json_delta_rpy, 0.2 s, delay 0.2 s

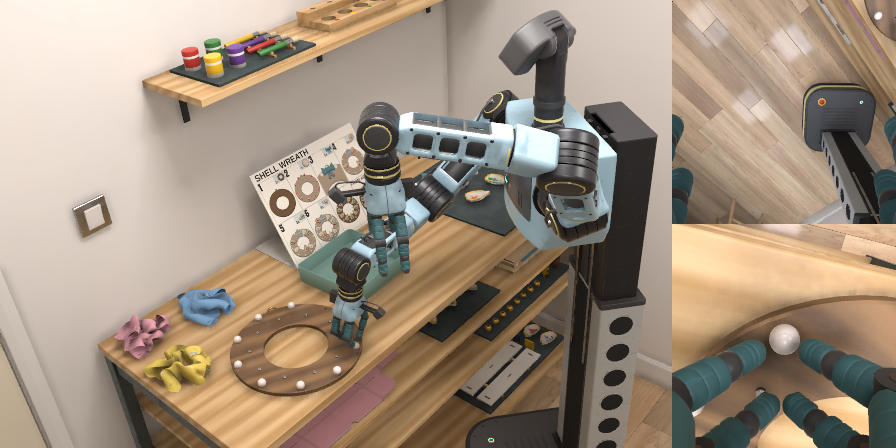R 530 17 47, 11 -8 -99, 59 81 0, 18, tips 18 -18 131, 19 16 131, -19 7 130, -19 -10 130. L 452 358 524, 0 0 -100, 0 -100 0, 112, tips 19 66 131, 19 -66 131, -19 -66 131, -19 66 131. Base. Camera 566 1429 1242, -2 -85 -53, -99 9 -10

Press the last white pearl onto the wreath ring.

{"right": {"position": {"x": -10.6, "y": -44.1, "z": 13.6}, "rotation": {"roll": -0.1, "pitch": -0.3, "yaw": -6.6}, "grip": 0.27, "middle": {"middle_x": 0.0, "middle_y": -0.4, "middle_z": 1.0}}}
